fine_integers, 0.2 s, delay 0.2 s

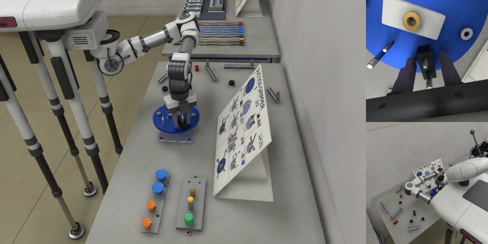R 545 -255 97, 0 0 -100, 91 41 0, 38. Base. Camera 607 -1133 820, -5 77 -63, 100 2 -5
54517,-25464,9742,17098,26333,42,3751,0,0,0

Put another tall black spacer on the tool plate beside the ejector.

54351,-25526,12662,17097,26334,47,3751,-11,7,0
